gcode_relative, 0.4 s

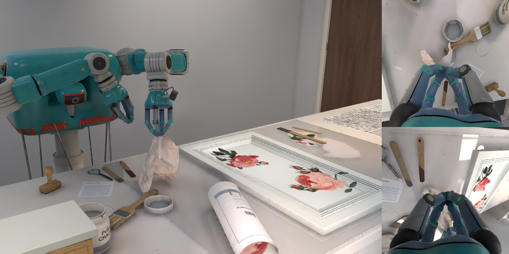R 435 83 184, 15 41 -90, 68 62 40, 0, tips 0 -4 123, 4 0 124, 0 5 124, -4 0 124. L 618 95 184, 29 -17 -94, 66 -68 33, 0, tips 0 2 119, 4 0 119, 0 -9 121, -6 0 120. Camera 1605 -476 566, -78 54 -30, 57 82 1

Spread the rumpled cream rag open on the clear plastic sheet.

G4 P0
